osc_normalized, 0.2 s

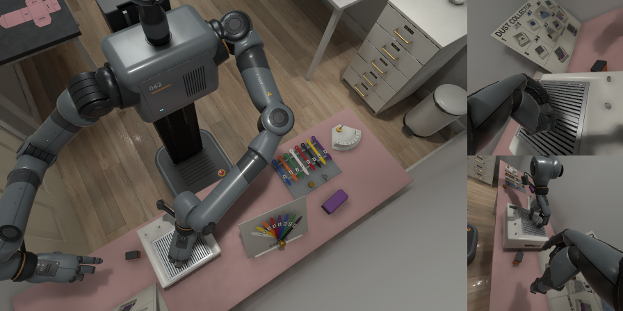R 390 -485 223, 0 0 -100, 64 76 0, 55, tips 16 3 125, 28 93 126, 6 56 108, -13 40 67. L 490 -241 108, -1 -2 -100, -71 70 0, 40, tips 17 -19 123, 26 -75 124, 6 -75 125, -13 -41 67. Base. Camera 612 -144 1043, -31 23 -92, 54 84 3

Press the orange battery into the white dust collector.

[0.000, 0.000, 0.000, 0.000, 0.000, 0.000, -1.00, 0.006, -0.023, -0.007, 0.004, 0.034, -0.006, 0.000, 0.118, 0.011, 0.000, 0.000, 0.000, 0.000, 0.000, 0.000, 0.000, 0.000, 0.000, 0.17, 0.000, 0.000, 0.000, 0.000, 0.000, 0.000, 0.000, 0.000, 0.000, 0.000, 0.000, 0.000, 0.000, 0.000, 0.000]
